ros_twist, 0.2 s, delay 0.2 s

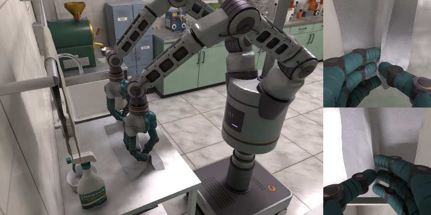R 761 -309 940, -1 -1 -100, 100 -1 -1, 0, tips 0 -16 232, 37 6 233, 0 11 235, -37 1 232. L 769 59 941, 0 0 -100, -100 1 0, 0, tips 0 17 231, 37 -5 233, 0 -11 236, -37 -1 233. Camera 1034 856 1695, -36 -78 -52, -91 42 0

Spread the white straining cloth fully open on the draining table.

right_twist: {linear: {x: -0.002, y: -0.009, z: -0.051}, angular: {x: 0.00, y: 0.00, z: 0.00}}
right_gripper: {position: 0.000}
right_thumb: {thumb_x: 0.000, thumb_y: 0.000, thumb_z: 0.000}
right_index: {index_x: 0.000, index_y: 0.000, index_z: 0.000}
right_middle: {middle_x: 0.000, middle_y: 0.000, middle_z: 0.000}
right_ring: {ring_x: 0.000, ring_y: 0.000, ring_z: 0.000}
left_twist: {linear: {x: 0.000, y: 0.014, z: -0.055}, angular: {x: 0.00, y: 0.00, z: 0.00}}
left_gripper: {position: 0.000}
left_thumb: {thumb_x: 0.000, thumb_y: 0.000, thumb_z: 0.000}
left_index: {index_x: 0.000, index_y: 0.000, index_z: 0.000}
left_middle: {middle_x: 0.000, middle_y: 0.000, middle_z: 0.000}
left_ring: {ring_x: 0.000, ring_y: 0.000, ring_z: 0.000}
